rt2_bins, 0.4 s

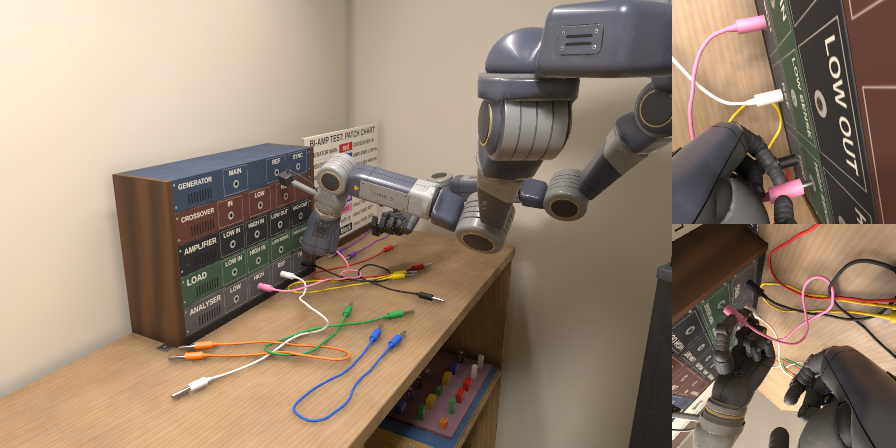R 537 101 992, -25 88 41, 4 43 -90, 12, tips 17 28 107, 17 66 108, 6 44 75, -10 40 66, -21 39 60. L 628 217 911, 77 -43 -47, 24 -48 84, 1, tips 16 -35 105, 18 -58 108, 7 -45 62, -10 -43 56, -22 -42 50. Base. Camera -394 833 1311, 80 -53 -28, -56 -83 -1

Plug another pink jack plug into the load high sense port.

0 128 128 128 128 128 128 224 128 128 128 128 128 128 128 128 128 128 128 128 128 128 128 136 132 128 128 127 128 255 128 128 128 128 128 128 128 128 128 128 128 128 128 128 128 128 128 128
